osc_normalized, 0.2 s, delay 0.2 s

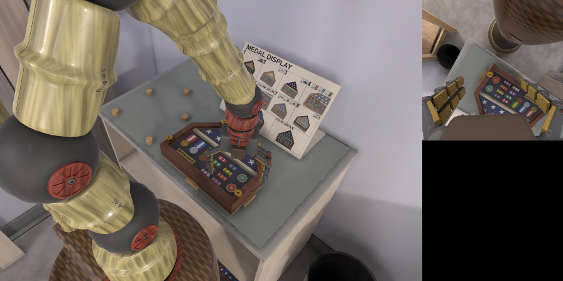R 360 -16 215, 0 0 -100, -54 84 0, 132. Base. Camera -62 -291 909, 51 44 -74, 65 -76 0

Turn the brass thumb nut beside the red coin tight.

done
